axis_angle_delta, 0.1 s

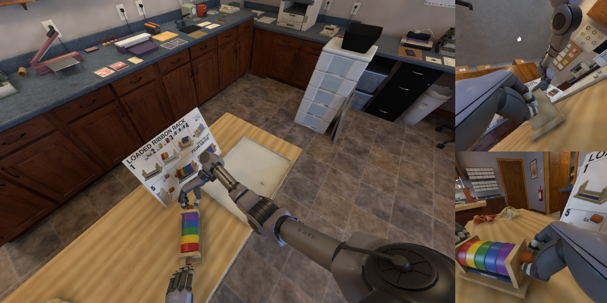R 525 -106 66, -50 50 -70, 59 79 14, 18, tips 16 30 124, 22 63 126, 5 64 125, -12 57 121, -30 58 109. L 333 25 63, 64 -56 -53, -40 35 -85, 0, tips 14 -41 124, 21 -51 125, 5 -49 125, -11 -51 122, -29 -52 110. Base. Head -42 52. Camera 216 -50 806, 46 -41 -79, -67 -74 0

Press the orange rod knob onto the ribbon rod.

right position: 0.1 -0.1 -0.1; rotation: -0.71 -0.40 -0.58 0.1; gripper: 0.4; thumb: 0.4 2.0 -0.7; index: -0.1 -1.4 -0.5; middle: 0.0 -0.7 -0.3; ring: 0.0 0.0 0.0; little: -0.1 0.1 0.0
left position: -0.4 0.2 -0.1; rotation: -0.17 0.98 0.10 0.1; gripper: 0.0; thumb: 0.1 -0.3 -0.1; index: 0.0 0.2 0.0; middle: 0.0 0.0 0.0; ring: -0.1 -0.1 0.0; little: 0.0 0.0 0.0
base: 0.0 0.0 0.0
